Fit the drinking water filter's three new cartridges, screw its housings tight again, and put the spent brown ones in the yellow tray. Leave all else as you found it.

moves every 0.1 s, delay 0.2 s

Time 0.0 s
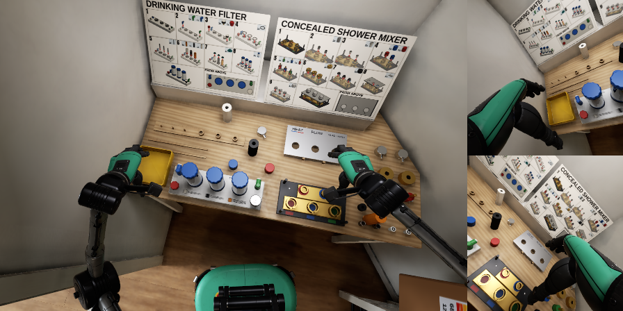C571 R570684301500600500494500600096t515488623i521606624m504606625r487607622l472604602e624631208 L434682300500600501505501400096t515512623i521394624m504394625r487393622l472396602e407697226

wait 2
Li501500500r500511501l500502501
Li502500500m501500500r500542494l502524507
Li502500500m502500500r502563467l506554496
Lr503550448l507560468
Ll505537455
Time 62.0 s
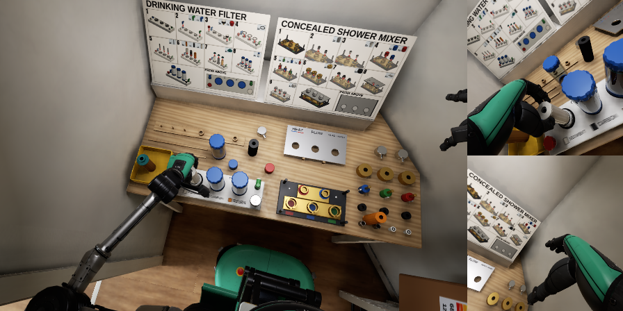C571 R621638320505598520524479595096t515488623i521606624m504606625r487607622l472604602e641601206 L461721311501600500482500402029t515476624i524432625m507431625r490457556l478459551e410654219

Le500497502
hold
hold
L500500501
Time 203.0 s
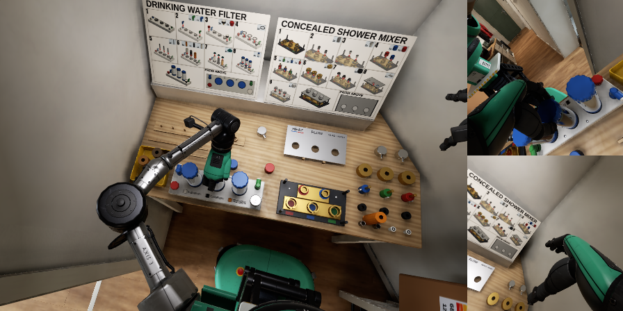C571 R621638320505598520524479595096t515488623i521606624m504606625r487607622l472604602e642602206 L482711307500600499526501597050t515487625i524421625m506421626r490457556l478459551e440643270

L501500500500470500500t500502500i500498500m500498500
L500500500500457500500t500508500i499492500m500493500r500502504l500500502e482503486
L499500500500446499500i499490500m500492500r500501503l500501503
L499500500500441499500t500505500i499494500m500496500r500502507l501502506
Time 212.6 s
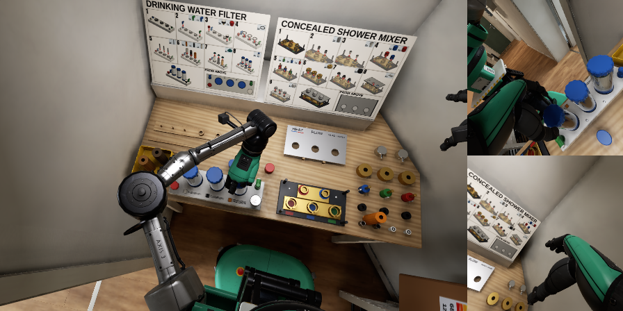C571 R621639320505598520524479595096t515488623i521606624m504606625r487607622l472604602e642601206 L503705303499600499548501588067t516494624i524412626m506413625r490460566l479461559e453641277

L500514499e502501501
Le500498500
L501501500
hold
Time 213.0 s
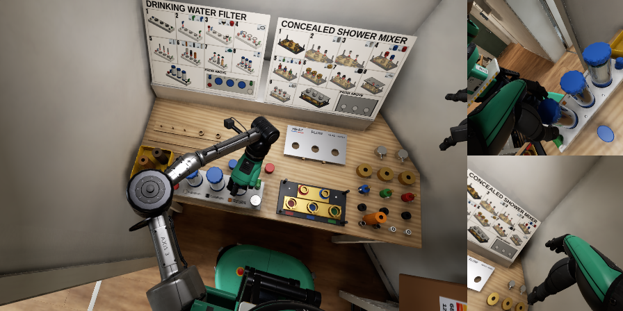C571 R621639320505598520524479595096t515488623i521606624m504606625r487607622l472604602e642602206 L503712303500600500549501587067t516494624i524412626m506413625r490460566l479461559e454643278

hold
Lt499495500i500503500m500504500
L499500499500499500500t499490500i500509500m500510500
Lt500488500i500511500m500512500
L500500500500498500500t500489500i500511500m500512500
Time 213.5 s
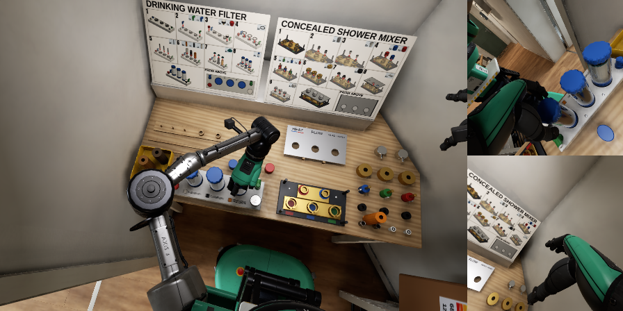C571 R621638320505598520524479595096t515488623i521606624m504606625r487607622l472604602e642602206 L503712303500600500549501587062t515492624i524414626m506415625r490460566l479461559e454643278

L500500500500494500500t500495500i499502500m500504499
L500500500500489500500t502478496i499509498m499511496r500500498l500500498
L500500501500484500500t504462489i498517497m499518494r500500497
L501500500500478500500t505458486i498519496m499521493r500500497l501500497
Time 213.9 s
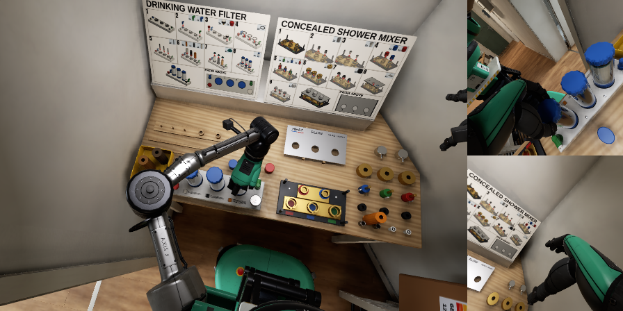C571 R621638320505598520524479595096t515488623i521606624m504606625r487607622l472604602e642602206 L503712303499600499541501591049t514486625i524421626m507421626r490460565l479461559e453644277

L501500500500471500500t504456485i498523495m499524492r500500497
L500500500500464499500t504457485m499525492r500500497l501499498e483501492
L501500500501455499500r500500497l500500498
L501500500501448500500r500500497l500500498
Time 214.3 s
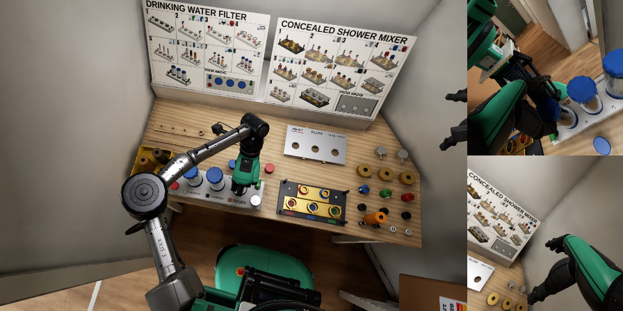C571 R621638320505598520524479595096t515488623i521606624m504606625r487607622l472604602e642602206 L503712303499600499507501600047t516483624i524421625m506421625r490460562l479461556e448645275

L501500500500444499500e463503475
L501500500500443499500t502457485m500524493r500499497l500499498
L500500501500443500500
L500500501500444500500t502458485i497521495m499522493l500499498e465500463
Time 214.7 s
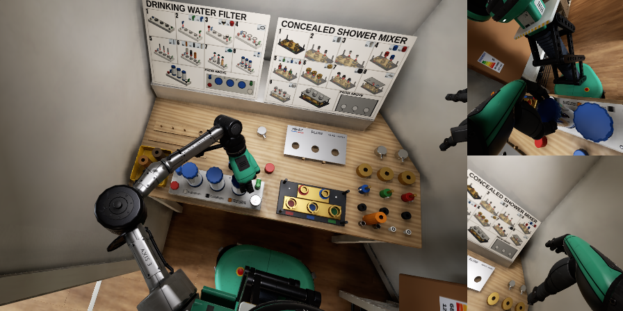C571 R620638320505598520524479595096t515488623i521606624m504606625r487607622l472604602e642602206 L503712303500600500435500576047t517484625i525422625m506421625r490460559l479461553e433646264

L500500501501445499500t502460486r499499499l500499499
L500500502501446499500t502461487i497519496m499521493
L500500502500451499500m499521494r500498499l500499499
L501500502500456499500
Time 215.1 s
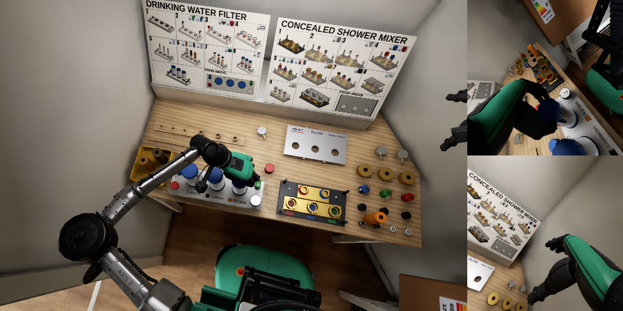C571 R621638319505598520524479595096t515488623i521606624m504606625r487607622l472604602e642602206 L503712303500600500400500494047t516484624i525422625m506422625r490459557l478459551e420647249

L501500502500458500500t502460487i497520496
L500500502500459500500
L500500502500459500500
L500501502500458501500
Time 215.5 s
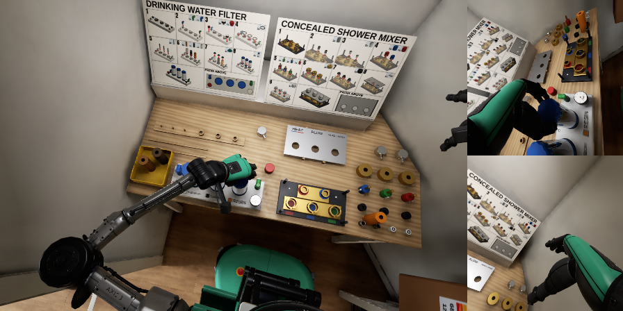C571 R621638320505598520524479595096t515488623i521606624m504606625r487607622l472604602e642602206 L503711303500600500419500442047t516485624i524423625m506422625r490457556l478458551e416648241

L500501502500456501500e510496519
L499501502500453501500
L499501502500448501500
L499501502500444501500e535492547
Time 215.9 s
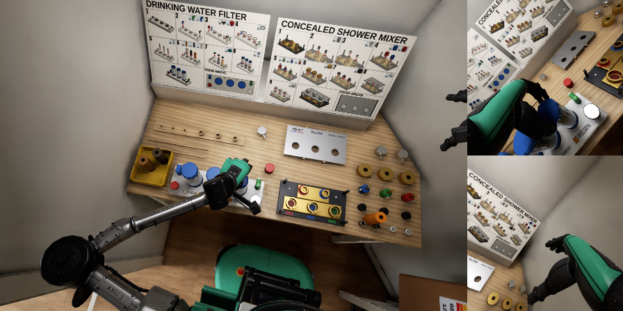C571 R621638320505598520524479595096t515488623i521606624m504606625r487607622l472604602e642602206 L503711303501600500469500405047t515485624i524423625m506422625r490457556l478458551e419647247

L499501502500443501500t502460487i498518496
L499501502499443502500
L499501501499442502500e546501538
L499501500499443502500e542498530
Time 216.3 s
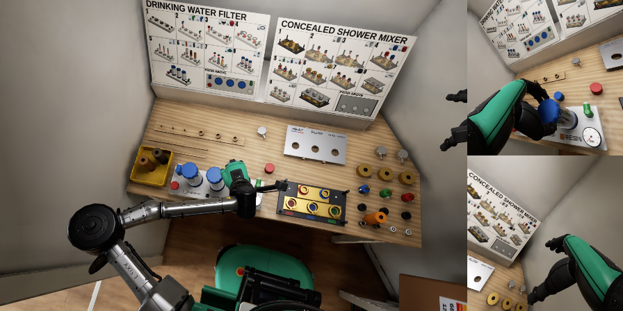C571 R621638320505598520524479595096t515488623i521606624m504606625r487607622l472604602e642602206 L503711303502600501547500412047t514485624i523423625m505422625r490457556l478458551e434645266

L499501500499453501500e533493520
L499501499498466501500e523489512
L499501499498481501500
hold
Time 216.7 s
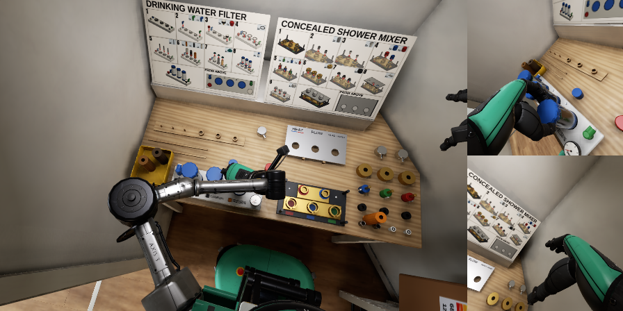C571 R621638320505598520524479595096t515488623i521606624m504606625r487607622l472604602e642601206 L503711303501600502594500467047t512485624i523423625m505422625r490457556l478458551e448643275

hold
hold
Lt504467491i499514497m500516495e503495501
L499501499499501500500t501487499i500505500m500507499
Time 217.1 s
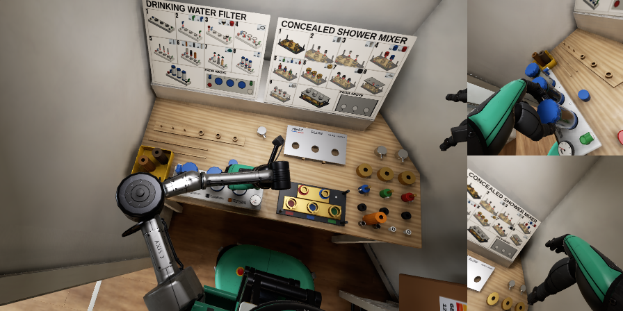C571 R621639320505598520524479595096t515488623i521606624m504606625r487607622l472604602e642601206 L503711303500600501597500477047t512485624i523423625m505422625r490457556l478458551e450642276

L499501499499505500500t500501500i500499500m500500501e500492499
L499501499499510500500m500499500
L500501499500519500500t499501500i500498500m500498500
L500501499500529500500t499501500i500498500m500498500e486494492
